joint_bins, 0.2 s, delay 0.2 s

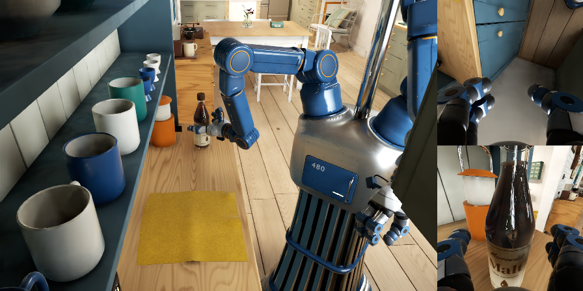R joints 16 65 -23 128 -115 91 -71, 254 -507 1014, -2 -100 -9, -100 2 0, 110, tips 0 -67 116, 15 65 117, -15 65 117. L joints -40 43 -61 128 105 23 -137, 470 230 1075, 47 -4 -88, -76 49 -42, 48, tips 0 36 116, 15 -34 117, -15 -34 117. Torso joints 329. Camera 1069 286 1588, -64 -57 -51, -66 75 1

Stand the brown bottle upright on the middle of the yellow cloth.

128 128 128 128 128 128 128 177 128 131 128 128 124 128 128 124 128 128 128 128 128 128 128 128 106 128 128 128 128 128 128 128 128 128 128
